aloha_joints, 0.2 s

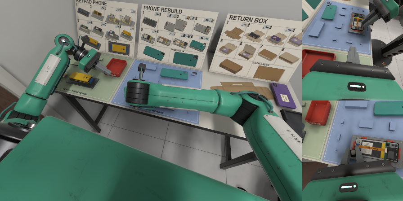R joints 69 -4 -88 107 -150 94 81, 465 208 66, 59 27 -76, 40 -92 -1, 19. L joints 12 53 7 100 -71 97 -66, 502 394 98, 6 -82 -57, -100 -8 0, 0. Torso joints 555. Base. Camera 123 28 533, 54 20 -81, 34 -94 0
[0.218, 0.923, 0.114, 1.740, -1.234, 1.685, -1.158, 0.00, 1.210, -0.072, -1.535, 1.871, -2.612, 1.638, 1.422, 0.17, 0.555, 0.000, 0.000, 0.000]

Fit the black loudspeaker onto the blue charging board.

[0.219, 0.924, 0.114, 1.740, -1.232, 1.685, -1.157, 0.00, 1.259, -0.117, -1.575, 1.838, -2.579, 1.728, 1.602, 0.16, 0.554, 0.000, 0.000, 0.000]
